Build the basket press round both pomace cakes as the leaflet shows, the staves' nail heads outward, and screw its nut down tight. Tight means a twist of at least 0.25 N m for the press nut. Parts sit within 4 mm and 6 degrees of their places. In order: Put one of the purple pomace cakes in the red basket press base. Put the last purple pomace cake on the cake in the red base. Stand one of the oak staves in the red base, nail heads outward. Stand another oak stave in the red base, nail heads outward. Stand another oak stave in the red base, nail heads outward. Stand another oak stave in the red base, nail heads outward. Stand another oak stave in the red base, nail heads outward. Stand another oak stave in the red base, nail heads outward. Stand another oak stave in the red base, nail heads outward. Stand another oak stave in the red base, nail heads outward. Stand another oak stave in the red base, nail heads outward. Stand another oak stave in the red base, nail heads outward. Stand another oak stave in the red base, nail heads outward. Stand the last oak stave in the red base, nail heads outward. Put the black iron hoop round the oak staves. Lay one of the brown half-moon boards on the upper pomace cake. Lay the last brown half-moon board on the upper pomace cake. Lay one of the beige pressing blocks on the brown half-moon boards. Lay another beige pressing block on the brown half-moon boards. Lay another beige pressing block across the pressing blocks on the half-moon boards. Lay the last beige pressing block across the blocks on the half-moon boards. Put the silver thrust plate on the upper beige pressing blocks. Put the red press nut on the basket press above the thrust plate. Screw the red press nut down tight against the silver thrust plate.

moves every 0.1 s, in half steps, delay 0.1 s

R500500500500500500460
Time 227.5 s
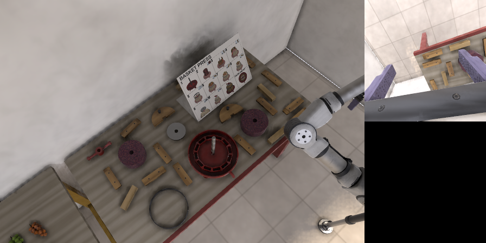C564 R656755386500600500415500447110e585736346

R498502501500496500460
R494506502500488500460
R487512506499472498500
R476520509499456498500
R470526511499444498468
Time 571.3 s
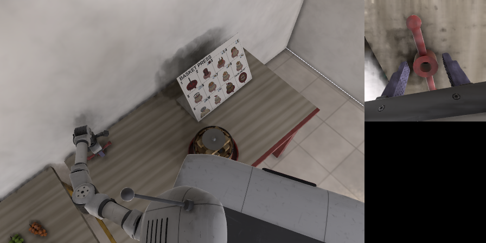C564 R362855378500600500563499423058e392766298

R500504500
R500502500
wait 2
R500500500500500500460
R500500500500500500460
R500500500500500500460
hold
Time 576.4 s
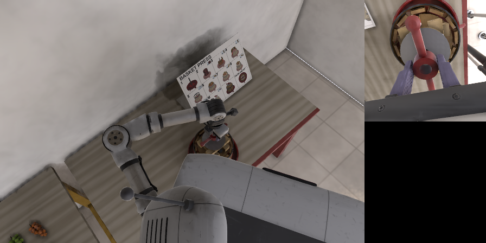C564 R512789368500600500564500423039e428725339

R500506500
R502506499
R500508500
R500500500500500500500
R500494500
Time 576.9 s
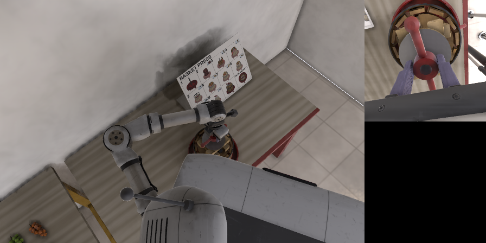C564 R513791368501600500563500423039e428726339

hold
hold
hold
hold
R500494503500508500500
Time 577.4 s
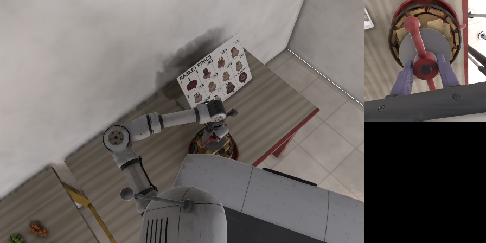C564 R513791368501600500563499423039e428726339

R501496502500546500500
R501498502500588500500
R500498500500606500500
R500498500500610500500
R500498500500610500500
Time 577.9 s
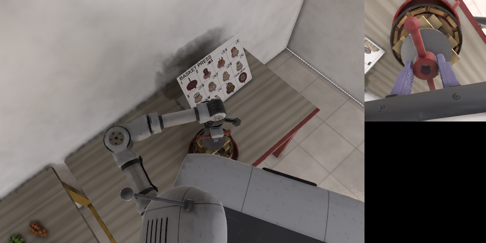C564 R513790369501600499493499400039e428730340

R500498500500610500500
R500498500500610500500
R500498500500602500500
R499498498500564500500
hold
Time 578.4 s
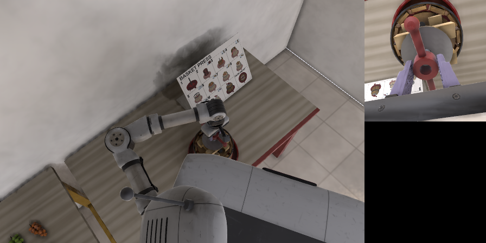C564 R514790369500600499418500443039e427734340

R502498499500504500500
hold
hold
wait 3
R500502500
hold
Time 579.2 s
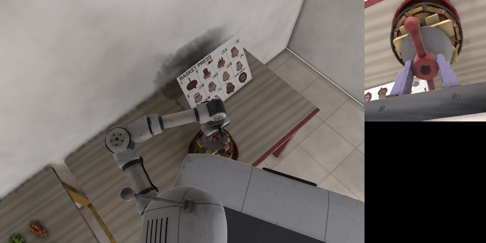C564 R514791369500600499417500445039e428734340

hold
R499494498500494500500
R499490498500484500500
R500490500501466502500
R500490500501452502500
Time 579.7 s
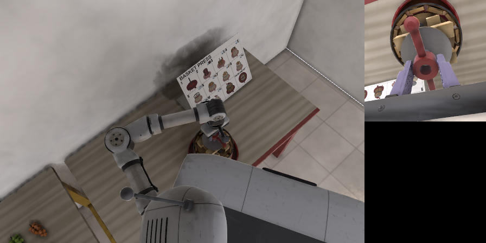C564 R514790369500600499425499434039e428733340

R500490500502444499500
R498492501502438499500
R498494501500436500500
R500496500500436500500e500494500
R500496500500436500500
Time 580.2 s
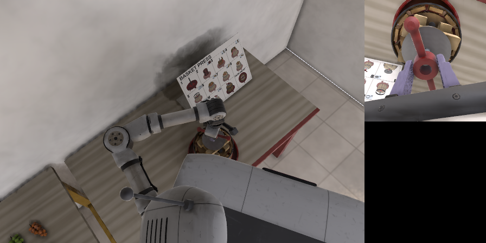C564 R513788369500600500473500404039e428729339

R500496500500436500500
R500496500500436500500
R499498498500438500500
R499498498502438499500
R500496500502440499500
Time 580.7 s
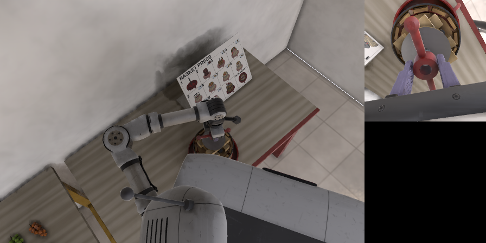C564 R512788368500600500533500406039e428726339

R500496500500448500500
R499498498500460500500
R500498500500472500500
R500498500500484500500
R500498500500492500500
